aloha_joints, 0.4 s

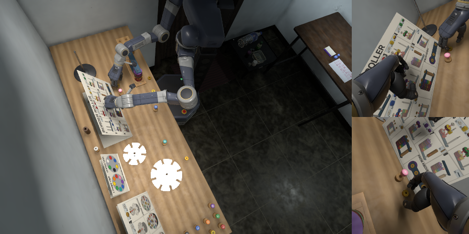R joints -47 38 15 56 8 -59 -30, 482 193 47, 0 0 -100, 50 87 0, 40, tips 15 19 124, 24 74 125, 6 74 125, -10 41 65, -21 39 59. L joints 83 89 -108 84 115 -40 -38, 481 422 174, -1 -2 -100, -91 42 0, 28, tips 16 -17 107, 16 -77 108, 6 -43 74, -10 -40 66, -21 -39 59. Torso joints 652. Base. Camera 304 948 1393, -14 -34 -93, -99 6 13
[1.444, 1.559, -1.884, 1.461, 2.011, -0.706, -0.658, 0.30, 0.016, -0.017, 0.107, 0.016, -0.077, 0.108, 0.006, -0.043, 0.074, -0.010, -0.040, 0.066, -0.021, -0.039, 0.059, -0.823, 0.656, 0.257, 0.973, 0.148, -1.032, -0.519, 0.42, 0.015, 0.019, 0.124, 0.024, 0.074, 0.125, 0.006, 0.074, 0.125, -0.010, 0.041, 0.065, -0.021, 0.039, 0.059, 0.652, 0.000, 0.000, 0.000]

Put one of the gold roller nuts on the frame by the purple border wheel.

[1.443, 1.559, -1.884, 1.461, 2.011, -0.706, -0.658, 0.30, 0.016, -0.017, 0.107, 0.016, -0.077, 0.107, 0.007, -0.043, 0.074, -0.010, -0.040, 0.066, -0.021, -0.039, 0.060, -0.817, 0.674, 0.255, 0.919, 0.150, -0.997, -0.528, 0.41, 0.015, 0.020, 0.124, 0.024, 0.073, 0.125, 0.006, 0.074, 0.125, -0.010, 0.040, 0.066, -0.021, 0.039, 0.059, 0.652, 0.000, 0.000, 0.000]
